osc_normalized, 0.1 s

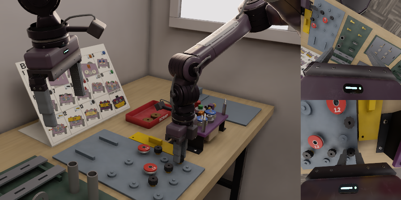R 458 -83 24, 0 0 -100, -1 -100 0, 24. L 523 287 304, -4 -14 -99, -36 92 -12, 110. Base. Camera 85 652 541, 51 -77 -38, -82 -57 3

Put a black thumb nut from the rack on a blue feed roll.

[0.000, 0.000, 0.000, 0.000, 0.000, 0.000, 0.64, 0.000, 0.000, 0.000, 0.000, 0.000, 0.000, -1.00, 0.000, 0.000, 0.000]
